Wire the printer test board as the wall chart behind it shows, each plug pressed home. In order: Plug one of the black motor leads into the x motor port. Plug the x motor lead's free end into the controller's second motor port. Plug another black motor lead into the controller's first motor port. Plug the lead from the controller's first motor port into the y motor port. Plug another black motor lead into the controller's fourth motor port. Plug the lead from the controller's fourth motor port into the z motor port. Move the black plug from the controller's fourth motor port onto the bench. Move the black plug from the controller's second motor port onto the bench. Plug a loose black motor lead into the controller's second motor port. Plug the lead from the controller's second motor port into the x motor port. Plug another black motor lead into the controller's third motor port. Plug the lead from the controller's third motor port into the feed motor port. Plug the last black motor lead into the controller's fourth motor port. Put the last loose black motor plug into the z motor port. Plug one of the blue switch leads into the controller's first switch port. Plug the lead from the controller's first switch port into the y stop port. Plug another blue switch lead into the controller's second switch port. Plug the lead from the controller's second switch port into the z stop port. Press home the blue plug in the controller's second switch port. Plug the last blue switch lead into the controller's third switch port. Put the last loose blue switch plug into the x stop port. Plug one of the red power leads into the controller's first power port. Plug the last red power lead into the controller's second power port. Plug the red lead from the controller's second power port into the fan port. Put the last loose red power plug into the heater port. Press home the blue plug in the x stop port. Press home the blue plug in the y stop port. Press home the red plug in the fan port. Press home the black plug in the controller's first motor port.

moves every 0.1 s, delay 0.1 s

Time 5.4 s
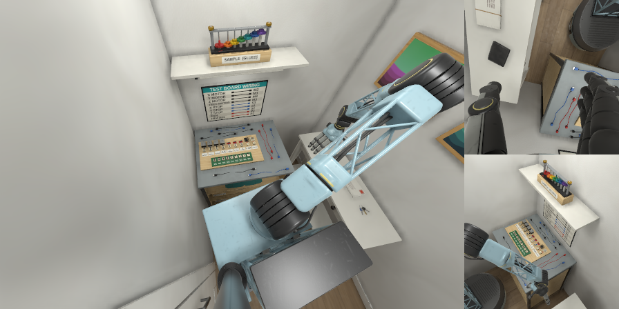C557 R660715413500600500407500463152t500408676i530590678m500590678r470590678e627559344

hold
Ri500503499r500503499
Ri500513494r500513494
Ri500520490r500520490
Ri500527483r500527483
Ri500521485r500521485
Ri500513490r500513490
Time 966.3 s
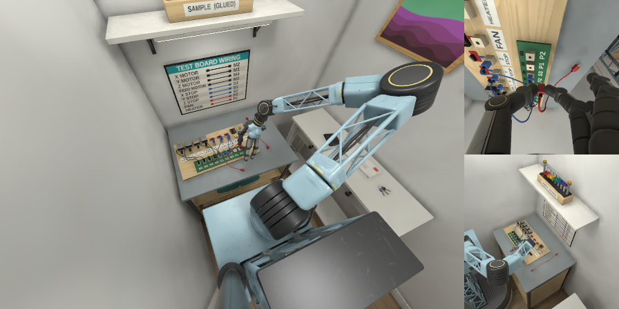C557 R516693396455587481543503410010t500482676i530594677m500514678r470606672e627568353

R491519515497502508500
R491520511497502508500
R491518506498501506500t500508497m500486494
R492515502499501503500t500507498m500487495
R493510500
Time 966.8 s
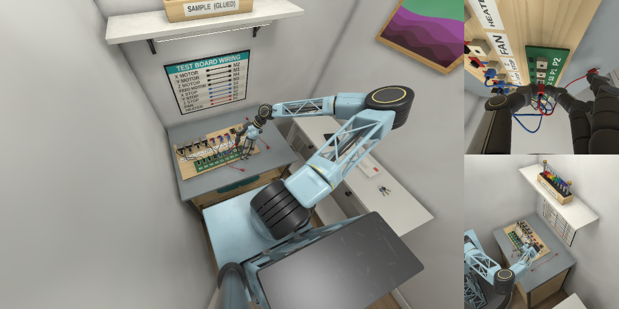C557 R511702402444580478541503409010t500482676i530594677m500514678r470606672e633589359

R496507498500500501500
hold
R500501499500500500500
hold
R499500500
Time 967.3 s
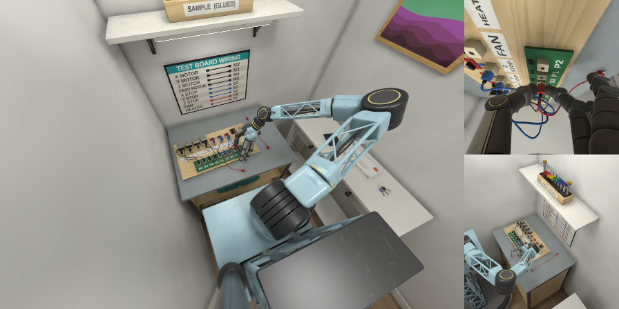C557 R510705401443579478541503409010t500481676i530594677m500514678r470606672e633592360

hold
hold
R499501500501500498500
R499502500501500496500
R498502500501500495500
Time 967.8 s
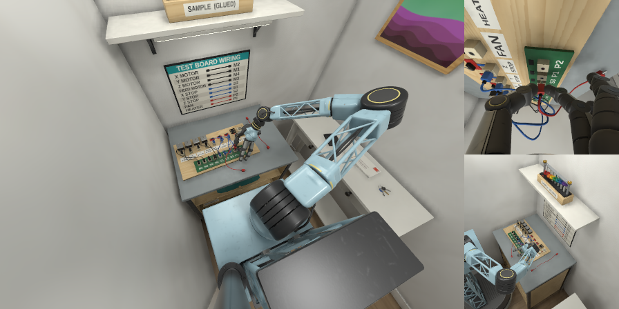C557 R510705401445581478541503409010t500481676i530594677m500514678r470606672e630590362

R499502500501500496500
R500502500
R500502499
R500503499
R500503499
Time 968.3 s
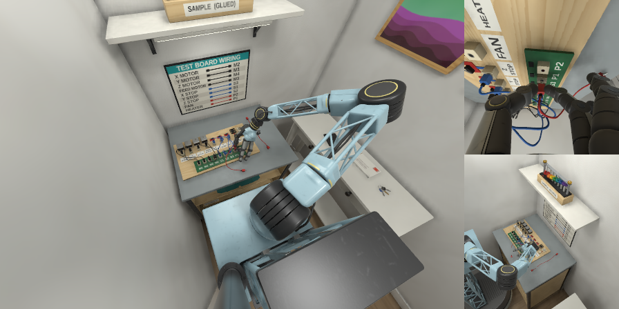C557 R510706401448583479541502409010t500481676i530594677m500514678r470606672e628587363

R500504500
R500504500
hold
R499503500t500509497m500485494
Rt500511495m500483492
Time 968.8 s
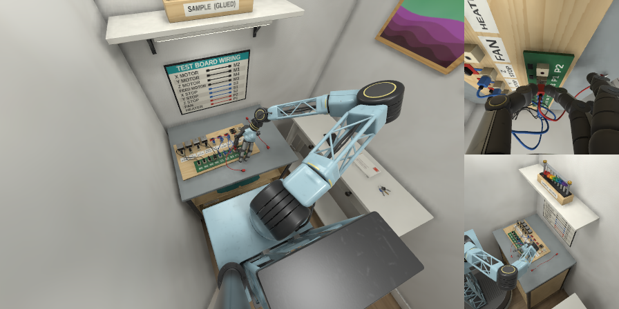C557 R510708401448583479541502409010t500481676i530594677m500514678r470606672e628588364

Rt500513495m500480491
Rt500514494m500478489
Rt500515494m500475488
Rt500516493m500474487
R499501500
hold
R498502500
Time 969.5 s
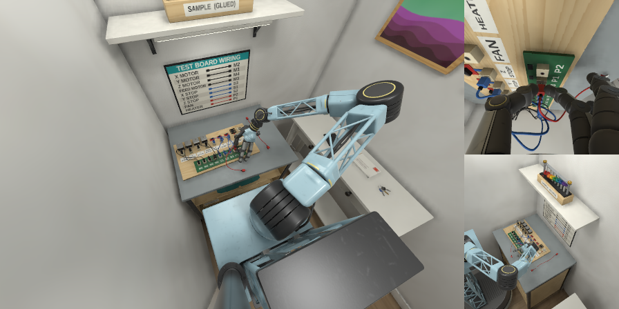C557 R510708401448583479541502409009t500482675i530594677m500514678r470606672e628588364

R498503500
hold
R499503500
hold
hold
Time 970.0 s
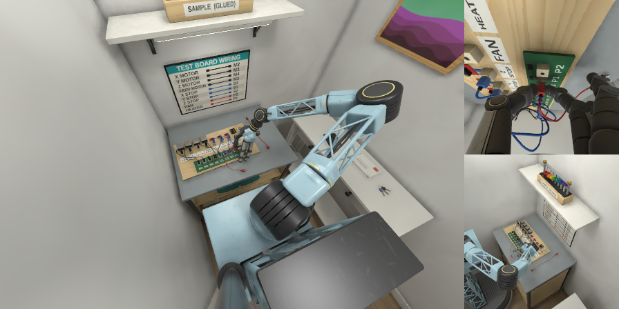C557 R509708401448583479541502409008t500483675i530594677m500514677r470606672e628588364

hold
hold
R498501500
R498500499t500512496m500480492
Rt500504499m500493498r500501500
Rt500499500m500500501
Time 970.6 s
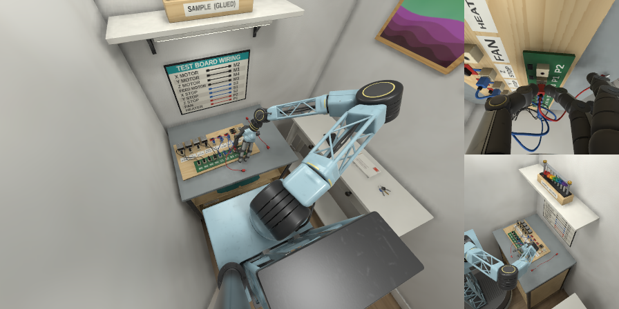C557 R509708401448583479541502409009t500482675i530594677m500514678r470606672e628588364

R499501500m500501500
Rr500500501
Rt500499500m500500499
Rt500497499m500502499
Rt500497499m500502499r500499500
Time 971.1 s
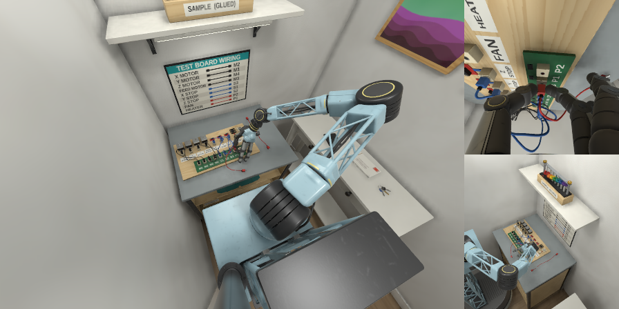C557 R509708401448583479541502409014t500480676i530594677m500517678r470606672e627588364

hold
Rt500499500i500509496m500502500r500507495
Rt500500501i500519490r500511493
R500499500t500499501i500519489m500502501r500519486
R499499500499501499500i500515490r500514490
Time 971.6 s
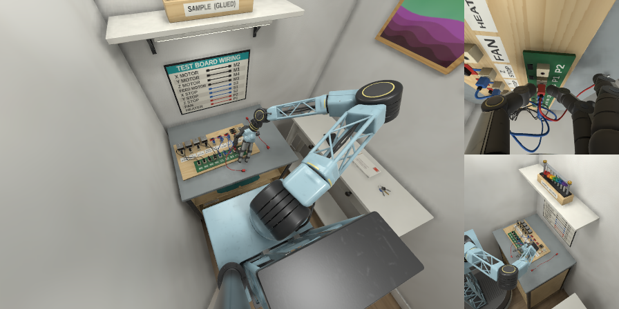C557 R509709401448583479541502409019t500478675i530608670m500520677r470607671e627588364

R498498499i500511491r500508494
R496498498499500499500i500509492r500505496
R497497498499500499500i500507494r500505496
R498497499r500505496
Rr500505496
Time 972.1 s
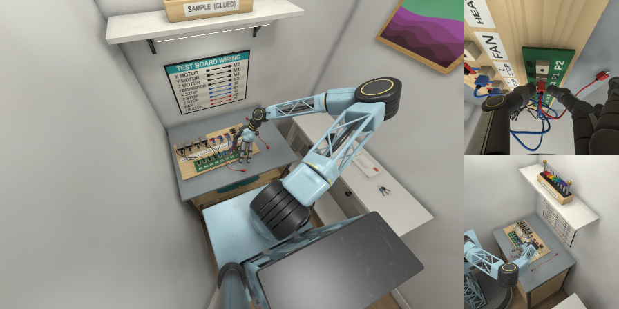C557 R508707400450584478540500408020t500477676i530624658m500521678r470619662e626586365

Rr500505496
hold
hold
R500501500r500502498
Rt500501500m500498500r500502498
Rt500504500m500495500
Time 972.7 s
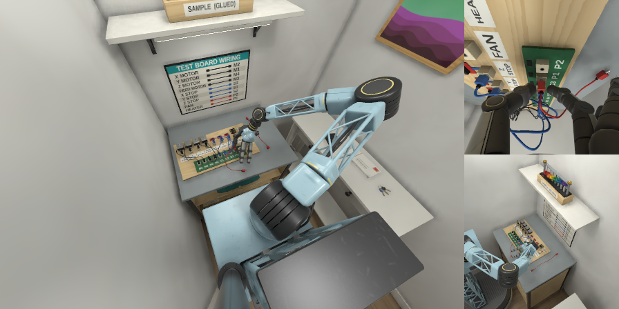C557 R508707400450584478540500408020t500477676i530625657m500521678r470623659e626586366

Rm500495500
Rt500504500m500494500
Rt500504501m500494500
Rt500504498i500499501m500491496r500502498
Rt500515493i500494505m500476487r500499501
Rt500525487i500493506m500462477r500495504
